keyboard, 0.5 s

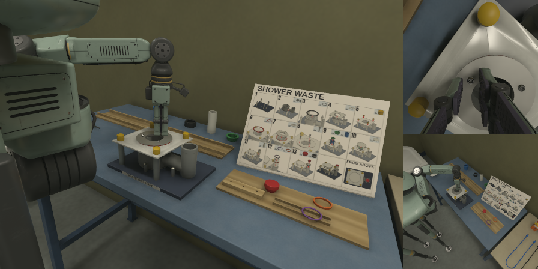R -114 282 729, 0 100 0, 11 0 -99, 20. Base. Camera 1252, 3 37 93, 100 -7 0

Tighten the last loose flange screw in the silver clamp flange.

> d5 r1 s6 q63
